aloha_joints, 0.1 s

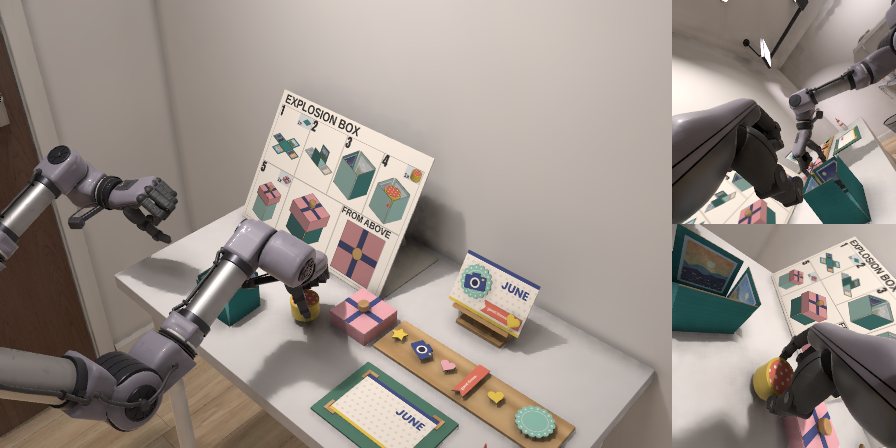R joints 36 11 75 26 -74 -40, 670 -319 46, 14 -11 -98, 82 56 5, 32, tips 14 14 124, 23 77 126, 5 44 64, -12 41 56, -27 39 52. L joints 35 -10 76 78 -81 -75, 596 -74 161, 16 -80 -58, 2 59 -80, 18, tips 15 -6 120, 21 -35 72, 5 -44 74, -11 -40 66, -27 -38 60. Torso joints 558. Base. Camera -160 -940 974, 67 45 -59, 54 -84 -1
[0.618, -0.180, 1.335, 1.369, -1.413, -1.301, 0.19, 0.015, -0.006, 0.120, 0.021, -0.035, 0.072, 0.005, -0.044, 0.074, -0.011, -0.040, 0.066, -0.027, -0.038, 0.060, 0.633, 0.188, 1.311, 0.457, -1.294, -0.690, 0.33, 0.014, 0.014, 0.124, 0.023, 0.077, 0.126, 0.005, 0.044, 0.064, -0.012, 0.041, 0.056, -0.027, 0.039, 0.052, 0.558, 0.000, 0.000, 0.000]

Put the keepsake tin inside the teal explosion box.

[0.617, -0.180, 1.337, 1.369, -1.414, -1.300, 0.19, 0.015, -0.006, 0.120, 0.020, -0.035, 0.073, 0.005, -0.044, 0.074, -0.011, -0.040, 0.066, -0.027, -0.037, 0.059, 0.661, 0.175, 1.420, 0.433, -1.419, -0.636, 0.18, 0.017, 0.032, 0.121, 0.022, 0.060, 0.122, 0.005, 0.045, 0.063, -0.012, 0.043, 0.056, -0.027, 0.039, 0.051, 0.558, 0.000, 0.000, 0.000]
